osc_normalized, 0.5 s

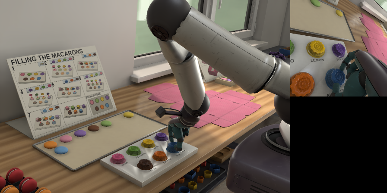R 454 -120 30, 0 0 -100, 78 -63 0, 20, tips 17 23 107, 17 70 107, 7 45 63, -10 43 56, -22 41 51. Camera -111 797 599, 57 -74 -34, -77 -63 7

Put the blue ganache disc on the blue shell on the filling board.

[-0.003, 0.001, -0.029, 0.000, 0.000, 0.000, 0.91, 0.000, 0.000, 0.000, 0.000, 0.000, 0.000, 0.000, 0.000, 0.000, 0.000, 0.000, 0.000, 0.000, 0.000, 0.000]
